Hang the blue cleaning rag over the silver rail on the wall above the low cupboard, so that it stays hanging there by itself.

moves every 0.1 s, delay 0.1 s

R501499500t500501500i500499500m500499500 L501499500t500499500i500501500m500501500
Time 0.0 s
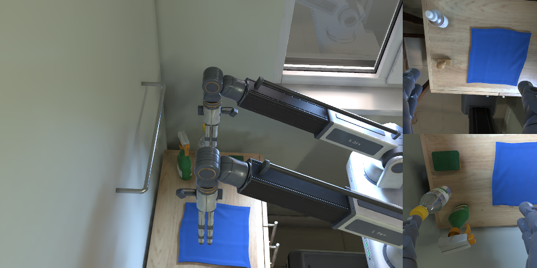C547 R503771504500600500496500400126t500425646i512574647m488574647e526719504 L498768420500600500505500600126t500575645i512426647m488426647e522716419

R505501495500503500500t500509500i500491500m500491500 L505500501500503500500t500491500i500509500m500509500
R511503488500508500500t500512500i500488500m500488500 L512503501500508500500t500488500i500512500m500512500
R517506482499513500500t500511500i500489500m500489500 L519507502501513501500t500489500i500511500m500511500
R521509478499517500500t500508499i500490499m500490499 L522510502501516501500t500491500i500511500m500511500
R522512476499518499500t500507500i500489500m500489500 L523513503501518501500t500493500i500511500m500511500
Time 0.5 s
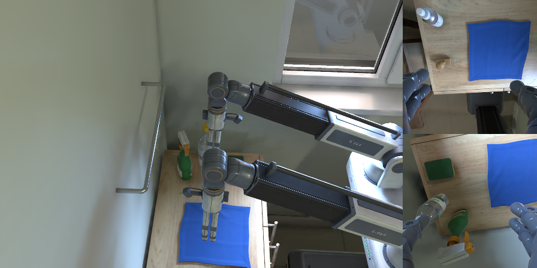C547 R508774499500600499482499402107t500437646i512561647m488561647e530721500 L504770421500600500519500598107t500563646i512438647m488438647e526718419

R521513476499519499500t500506500i500489500m500489500 L523514503501519501500t500494500i500511500m500511500
R520514477499519499500t500506500i500488500m500488500 L522515503500519500500t500494500i500511500m500511500
R519514479499519499500t500507500i500489500m500489500 L521516502500519500500t500494500i500511500m500511500
R518515480499519499500t500508500i500489500m500489500 L519517502501519501500t500493500i500511500m500511500
R517517481499519500500t500508500i500488500m500488500 L518517502501519501500t500492500i500511500m500511500
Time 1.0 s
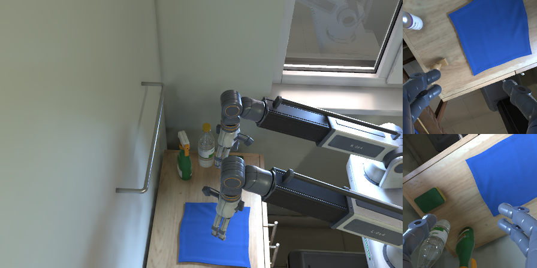C547 R519783486502600497445499416078t500448646i512543647m488543647e542730489 L516780422499600502555499584079t500552646i512456647m488456647e540728419

R516518483499519500500t500509500i500490500m500490500 L517518502501519500500t500491500i500511500m500511500
R515518484499519499500t500509500i500495500m500495500 L516520502501519500500t500491500i500505500m500505500
R514519485499519499500t500509500i500497500m500497500 L514521502501519501500t500491500i500504500m500504500
R512521486499519499500t500510500 L513522501501519501500t500491500
R511522488499519500500t500502499i500495499m500495499 L512523501500519501500t500498499i500504499m500504499
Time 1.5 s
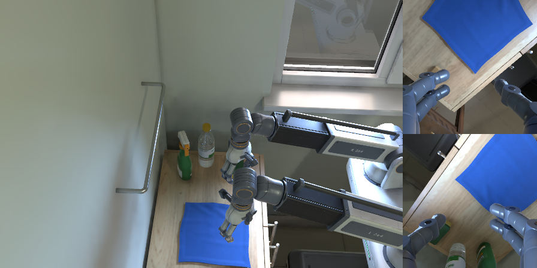C547 R527794477502600496419499441056t500461646i512534647m488534647e550740483 L524792423499600504581499559057t500539646i512466647m488466647e549738419

R510522490499519500500t500509498i500490498m500490498 L511524501500519501500t500491498i500510498m500510498
R510523491499519499500t500503500i500498500m500498500 L510524502501519501500t500497500i500502500m500502500
R508524492499519499500t500510499i500496500m500496500 L509526501501519500500t500490498i500505499m500505499
R507525493500519500500t500499501i500505501m500505501 L507527500501519500500t500500501i500495501m500495501
R506526494500519500500 L506528500501519501500
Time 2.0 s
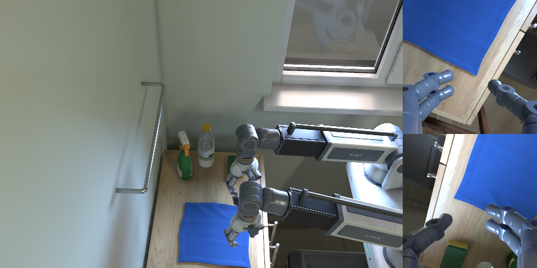C547 R531806473501600494405499470042t500469645i512529646m488529646e554749480 L528805424500600506595499530043t500531645i512471646m488471646e553748419

R505526496499519499500 L505528501501518501500
R504527497499518499500 L504528501500518501500i500498500m500498500
R502523498499515500500 L502525500500516501500t500501500
R501518499499512500500 L502520500501512501500
R501511500500508500500 L501512500501507500500
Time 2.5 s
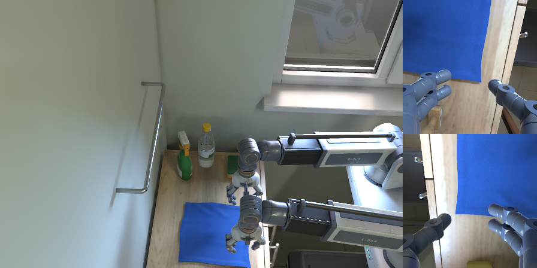C547 R532821471500600493400500503050t500466646i512533647m488533647e557762479 L530821424500600507600500497050t500534646i512467646m488467646e555763418

R501504500 L501504500500503500500
hold
hold
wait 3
R502497500 L501497500
hold
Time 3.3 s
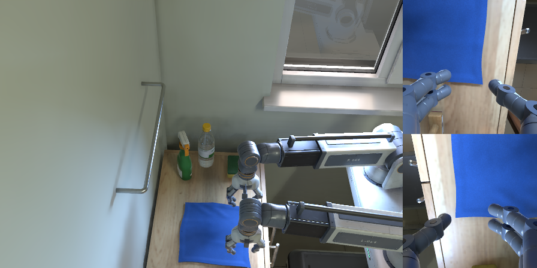C547 R533822471500600493400500506050t500466646i512533647m488533647e557764479 L530822424500600507600500494050t500534646i512467646m488467646e555764418

hold
L501499500
hold
R500501500 L500501500
R496507501 L497507499
R493515501 L493515498
R493521501 L493521498
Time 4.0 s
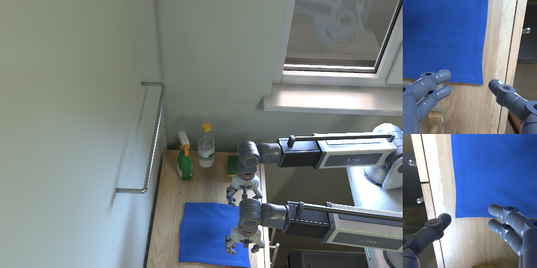C547 R532824471500600493400500506050t500466646i512533647m488533647e556766479 L529824424500600507600500494050t500534646i512467646m488467646e553766418

R496522500 L496522499
R499520500 L499520500
R500517500 L500517500
R500513500 L500513500
R501508500 L501508500
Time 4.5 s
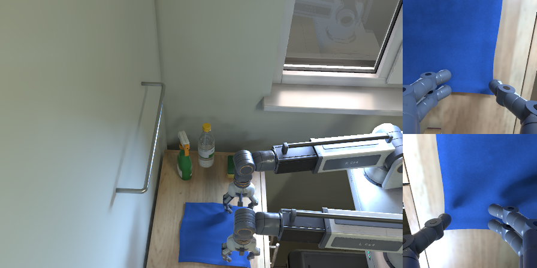C547 R530835471500600493400500506050t500466646i512533647m488533647e555774479 L527835423501600507600500494050t500534646i512467646m488467646e552774418

R501503500 L501503500
R501501500
hold
hold
Rt500505500i500495500m500495500 L501501500t500495500i500505500m500504501
R501501500 L501502500
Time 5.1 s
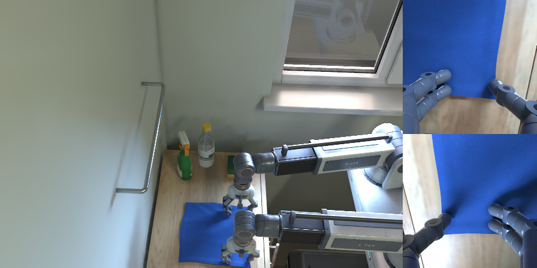C547 R530837471499600494400500506049t500467646i512532647m488533646e555775479 L527837423500600507600500494049t500534646i512467646m488467646e552776418

Rt500505500i500495500 Lt500495500
Rt500505500i500495500m500495500 Lt500494500i500505500m500505500
Rt500505500i500495500 Lt500494500i500505500
Rt500505500i500495500m500496500 Lt500494500i500505500m500505500
Rt500505500i500495500m500496500 Lt500494500i500505500m500505500
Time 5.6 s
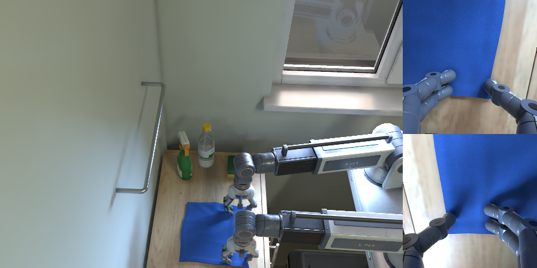C547 R530837471499600494400500506037t500473646i512526647m488528646e555776479 L527837423500600507600501494038t500526646i512474647m488469646e552776418

Rt500505500i500495500m500496500 Lt500494500i500505500
Rt500505500i500495500m500496501 Lt500494500i500505500m500505500
Rt500505500i500495500m500496501 Lt500494500i500505500m500499500
Rt500505500i500494500m500496501 Lt500494500i500505500
Rt500505500i500494500m500495500 Lt500494500i500505500
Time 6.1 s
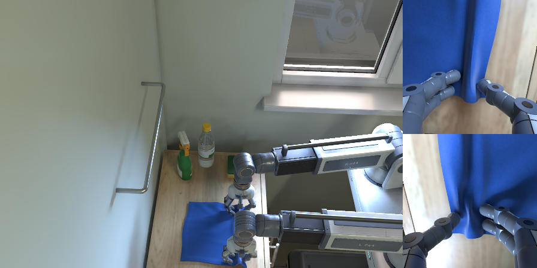C547 R530837471499600494400500506026t500479646i512521647m488524647e555775479 L527837423500600507600501494026t500518646i512480647m488471646e552776418

Rt500505500i500494500m500495500 Lt500495500i500505500
Rt500505500i500494500m500495500 Lt500495500i500506500
Rt500505500i500494500m500495500 Lt500495500i500506500
Rt500505500i500494499m500495500 Lt500495500i500506500
Rt500505500i500493499m500496500 Lt500495500i500507499
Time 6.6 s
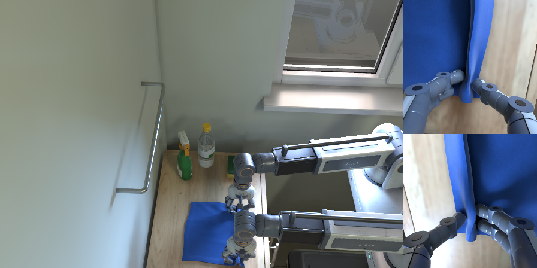C547 R530837471499600494400500506010t500487646i512513647m488516646e555775479 L527837423500600507600500494015t500510646i512486648m488471646e552776418

Rt500505500i500494500m500496501 Lt500495500i500507499
Rt500505500i500495500m500496501 Lt500495500i500508499
Rt500505500i500494500m500496501 Lt500495500i500503499
Rt500506500i500493499m500495500 Lt500498500i500504499m500499501
Rt500502499i500492499m500494500 Lt500494497i500508497m500503500
Ri500497498m500493499 L500502500t500489494i500513495m500508499
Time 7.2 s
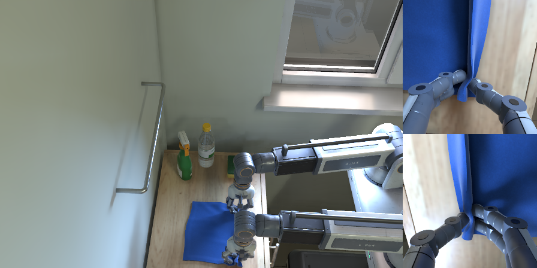C547 R530837471499600493400500506002t500491647i512509648m488512647e555775479 L527837423500600507600500494010t500506646i512487648m488471646e552775418

Rm500493499 Lt500486493i500515494m500510498
Rt500504499i500495498m500498499
Rt500509497i500491497m500495498
Rt500513494i500487495m500491496 Li500515495
Rt500516492i500485494m500489495
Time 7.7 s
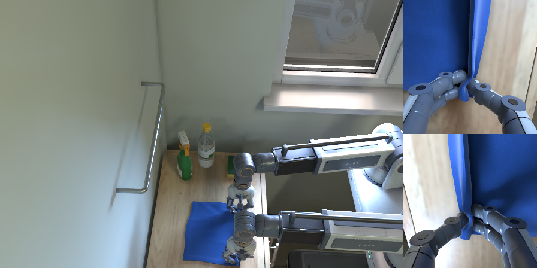C547 R530837471500600493400500506000t500491646i512507648m488509647e555775479 L527837423500600507600500494002t500503645i512488648m488480644e552776417

Lm500502500
L501500500
R501497500e500497501 L501496500t500488494e499497500
R501490500e500490501 L500490500e499490500
R501482501e500483501 L500482500i500516494e499482500
R501475501e500477501 L501475500t500487494e500477500
R501472500e500474501 L501472500e500474500
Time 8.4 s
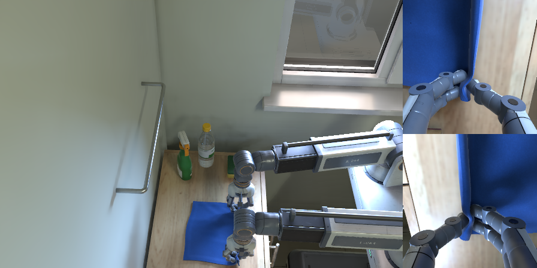C547 R530833471500600493400500506000t500491646i512507648m488509647e555771479 L527833423500600507600500494002t500503645i512488648m488481644e552771418

R500473500e500475500 L501473500m500502500e500475500
R500476500e500478500 L501476500e500477500
R501479500e500480501 L501478500i500517494e500480500
R501481500e501482501 L501480500t500487493e500481500
R501479500e501480501 L501479500e500481500
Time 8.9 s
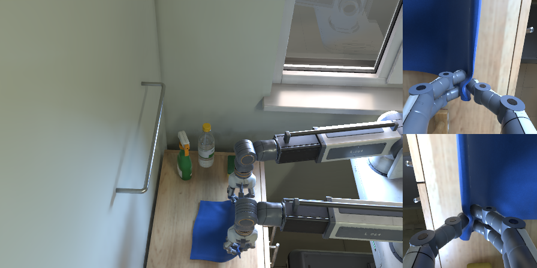C547 R530819471500600493400500506000t500491646i512507648m488509647e555757479 L527819423500600507600500494001t500503645i512488648m488482645e552756418

R501480500e501481501 L501481500m500502499e500482500
R501479500e501481501 L501480500e500481500
R501481500e501482501 L501481500e500482500
R501481500e501482501 L501481500e500482500
R501483500e501484501 L501483500e500483500
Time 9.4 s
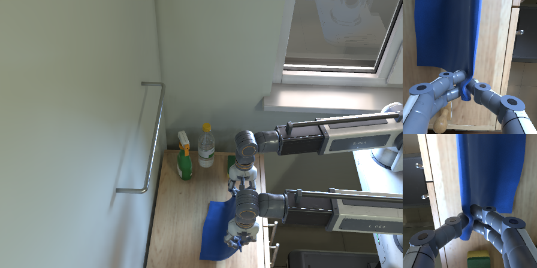C547 R530808471500600493400500506000t500491646i512507648m488509647e555746479 L527809423500600507600500494001t500503645i512488648m488482644e552746418

R501488500e501488501 L501488500e500488500
hold
hold
hold
hold
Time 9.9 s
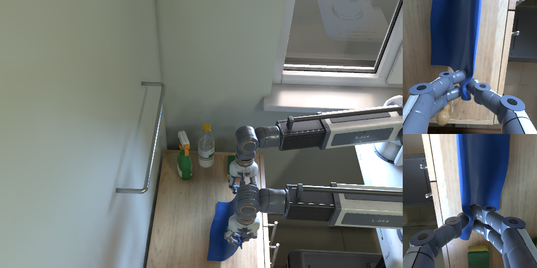C547 R530805471500600493400500506000t500491646i512507648m488509647e555743479 L527805423501600507600500494001t500503645i512488648m488482644e552744418

hold
R501488500500500504500 L501488500500500504500
R501477500500500508500 L501477500500500508500
R502468501501500511500 L501467500501500511500
R500462501501500512500 L500462500501500512500
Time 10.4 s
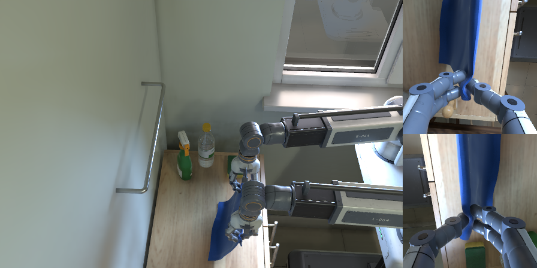C547 R529799471492599493400493506000t500492646i512507648m488509647e558740479 L527799423493599507600508494001t500503645i512488648m488482644e555740418

R499456501501500513500 L499456500501500513500
R497451501501500514500 L498452500501500513500
R496449501501500514500 L496449500501500514500
R495448501501500513500 L495447500500500514500
R494448501501500513500 L494447501500500513500
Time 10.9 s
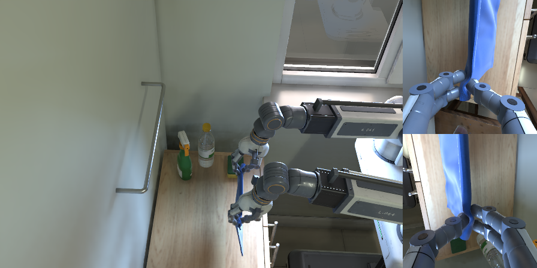C547 R527771471466594495406466506000t500492646i512507648m488509647e571720479 L524771424466594509594534494001t500503645i512487649m488482644e569720417

R493448501501500513500 L493448501501500513500
R492448501501500513500 L491448501501500513500
R491448501501500513500 L491448501501500512500
R490448501501499512500 L490448501501500512500
R489449502501499512500 L489449501501500512500
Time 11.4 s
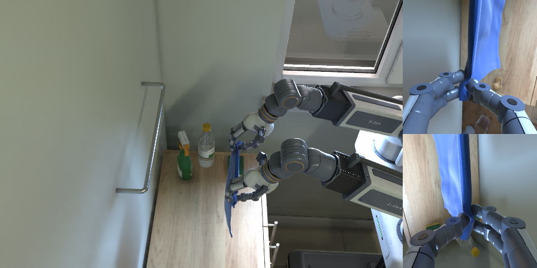C547 R521743472445584496416446504000t500492645i512507648m488509647e577702479 L518743424446584510584554495001t500502645i512487649m488482644e574703416

R487449502500500512500 L488449501500499512500
R487449502500500512500 L487449501500499512500
R486449502501500512500 L487449501501500512500
R485450501501500513500 L486450501501500513500
R484451501501500513500 L484450501501500513500
